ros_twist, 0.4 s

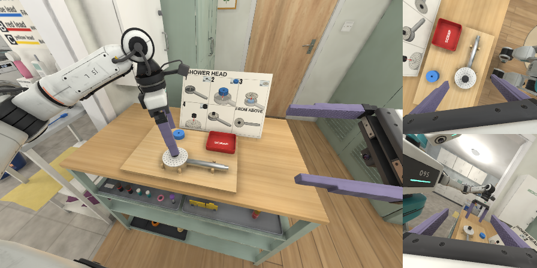R 380 -88 296, -7 100 -7, 94 9 34, 128. L 457 216 162, 2 -16 -99, -86 -50 6, 128. Camera 151 25 466, 73 22 -64, 29 -96 0

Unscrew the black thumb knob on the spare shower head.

right_twist: {linear: {x: 0.000, y: 0.000, z: 0.000}, angular: {x: 0.00, y: 0.00, z: 0.00}}
right_gripper: {position: 0.128}
left_twist: {linear: {x: 0.021, y: 0.017, z: -0.018}, angular: {x: 0.28, y: 0.04, z: -0.18}}
left_gripper: {position: 0.128}
